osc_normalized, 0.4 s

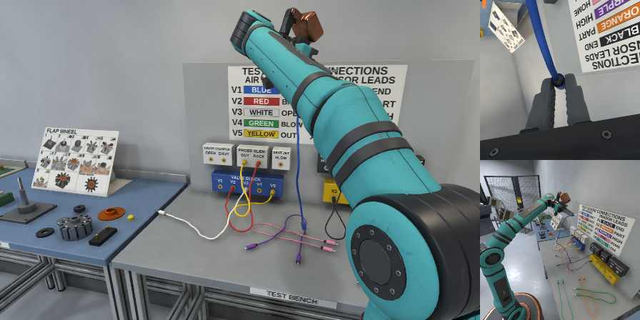R 652 61 534, 48 -79 -38, 85 52 0, 13. Base. Camera -167 163 563, 93 14 -33, 14 -99 -1

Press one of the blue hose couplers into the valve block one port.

[-0.056, 0.400, 0.235, -0.066, -0.033, 0.306, 1.00, 0.000, 0.000, 0.000]
